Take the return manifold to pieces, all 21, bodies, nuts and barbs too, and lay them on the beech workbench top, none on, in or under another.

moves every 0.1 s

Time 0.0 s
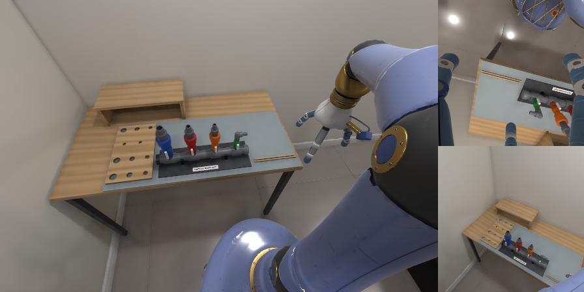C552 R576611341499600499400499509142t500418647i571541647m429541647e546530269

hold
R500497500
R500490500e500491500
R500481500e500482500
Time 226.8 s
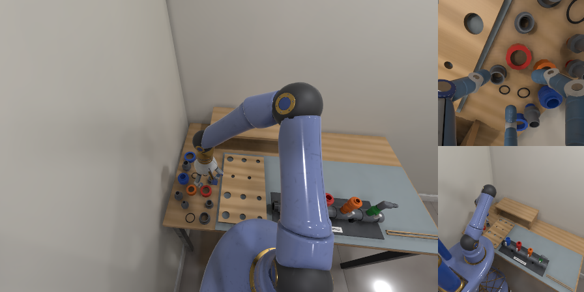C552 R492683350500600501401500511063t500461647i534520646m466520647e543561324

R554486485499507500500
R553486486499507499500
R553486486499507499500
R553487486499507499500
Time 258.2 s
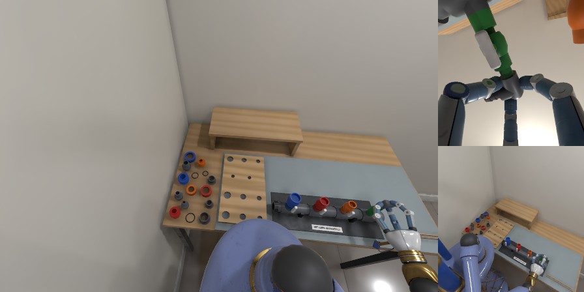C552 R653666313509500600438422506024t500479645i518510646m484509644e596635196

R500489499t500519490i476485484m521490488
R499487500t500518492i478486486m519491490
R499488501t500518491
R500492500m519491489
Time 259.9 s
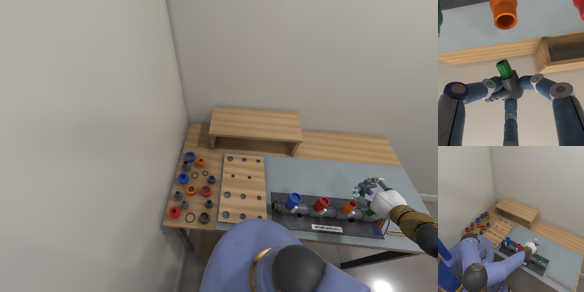C552 R628655325507563577425452546023t500480645i518510646m484509645e600567216

R466508519471493496500
R466508519471493497500
R467507519473492498500
R469505518475492498500e459472583
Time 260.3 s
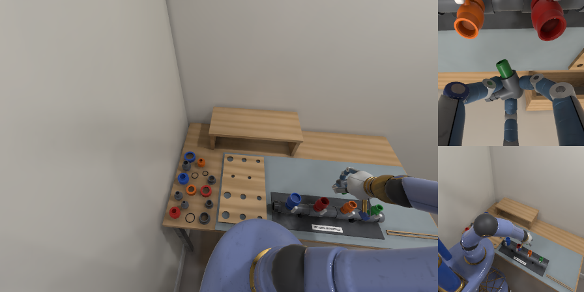C552 R616659330504586551419473552023t500480645i518510646m484509645e587542255

R469505518474492499500e465486572
R468507518473492500500
R466510519474491500500
R465511518477491500500
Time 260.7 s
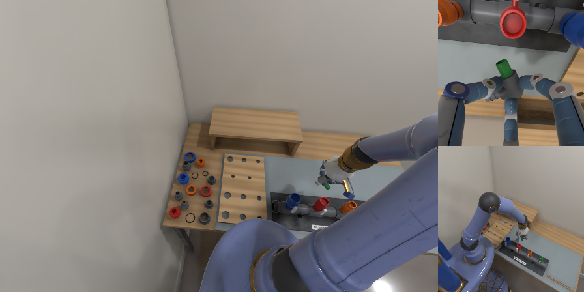C552 R601663338500599515412493547023t500480645i518509646m485509645e576539281

R460512520484489499500
R454514522492488499500
R449516523497487500500
R448515524500486501500
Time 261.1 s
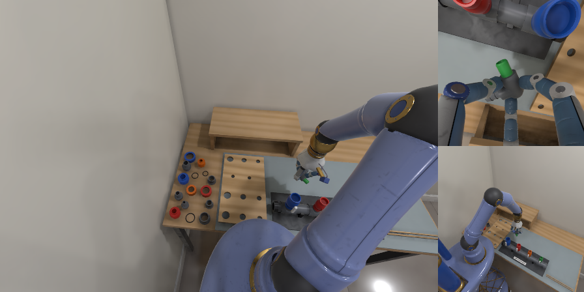C552 R582668346501600500405501533023t500480645i518509646m485509644e571543295

R448515524500486501500
R448515524500486500500
R447515524501486500500
R448515524501487500500
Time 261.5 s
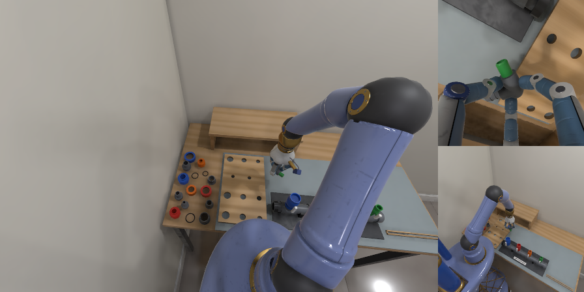C552 R560675357501600500401501512023t500480645i518509646m485509644e564548306

R449515523500487501500
R449515524500486501500
R449514524501486500500
R448514523501487500500
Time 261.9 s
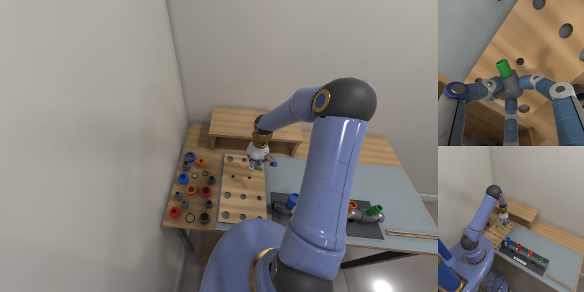C552 R539681367500600499400500493023t500480645i518509646m485509644e556556318

R447515524501487500500
R449515524501487501500t501524486i468481475m526486482
R449514524501486501500
R450514523501486500500
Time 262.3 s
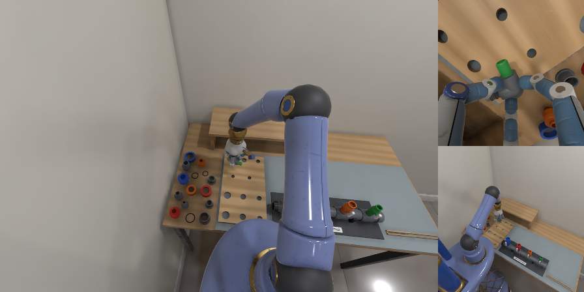C552 R518688377500600499404500474023t500480645i518510646m485509644e545567327

R449515524501487500500
R449516524501487500500
R456521521501488500500
R465527516501491500500
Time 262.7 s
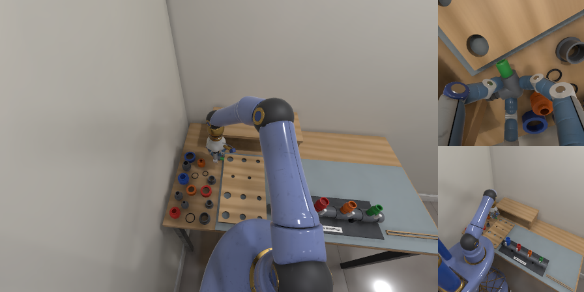C552 R497695386501600499410500456023t500480645i518510646m485509644e533581335

R479528510501495501500
R492524505
R500515502501499501500
R501506500t501523487m525487483
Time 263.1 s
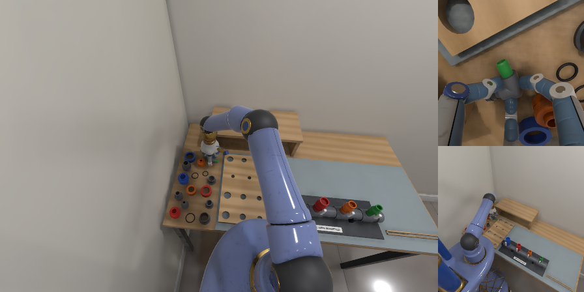C552 R491705389500600500413500451023t500480645i518510645m485509644e529591338

Rt501517492i475484483m518491490
Rt501519490i472483479m520489487
Rt501519490i472483480
Rt500509496i486492493m510495495
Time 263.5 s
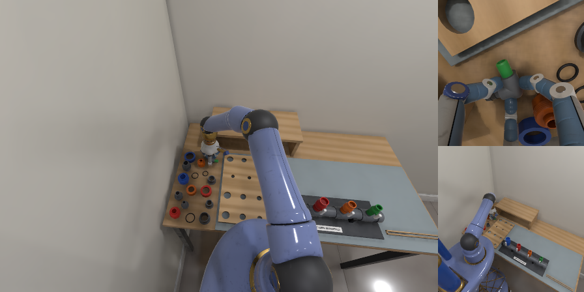C552 R491705389500600500413500451023t500480645i518510645m484509644e529591338

Rt500500499i500500501m501500500
Rt500499500i501500500m500501500
Rt500499500i501501500m499501500
Rt500498500i501501499m498501500
